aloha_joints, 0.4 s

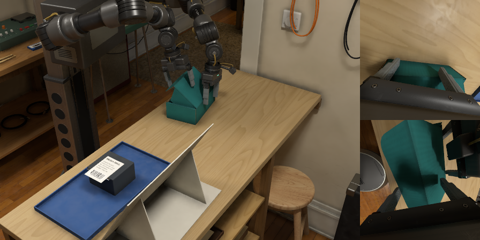R joints 115 0 -117 106 -62 2 106, 514 -31 979, 27 -1 -96, 96 -4 27, 100. L joints 98 -2 -119 60 -56 25 -24, 634 11 912, 3 -19 -98, -4 -98 19, 100. Torso joints 733. Base. Camera 1173 -1489 1879, -34 75 -56, 91 41 -1
[1.714, -0.035, -2.083, 1.045, -0.975, 0.428, -0.411, 0.91, 2.001, 0.004, -2.045, 1.848, -1.089, 0.031, 1.848, 0.91, 0.733, 0.000, 0.000, 0.000]

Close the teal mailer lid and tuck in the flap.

[1.714, -0.034, -2.082, 1.048, -0.975, 0.427, -0.410, 0.91, 2.031, 0.028, -1.998, 1.830, -1.106, 0.183, 1.816, 0.91, 0.733, 0.000, 0.000, 0.000]
